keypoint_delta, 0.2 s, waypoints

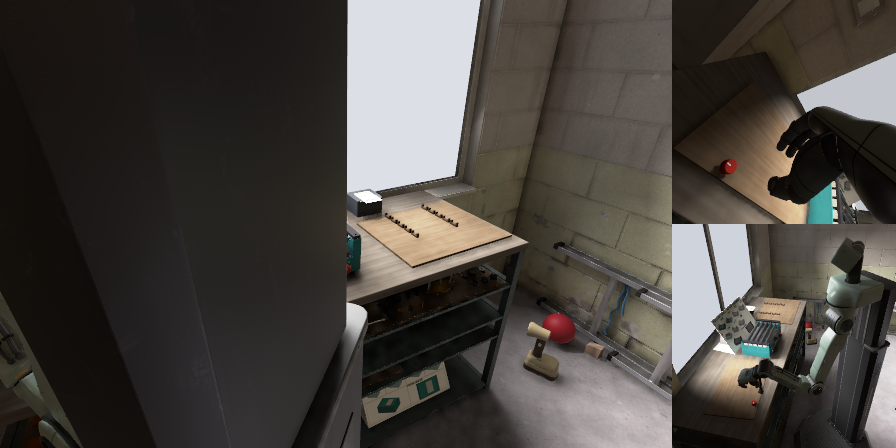R -577 477 600, 36 91 19, -46 0 89, 44, tips 19 24 149, 31 87 150, 9 87 150, -14 49 80. Base. Camera 633, 0 44 90, 100 1 0

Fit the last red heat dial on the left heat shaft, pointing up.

R500521500498500504502500496t500500500i500500500m500500500r500500500
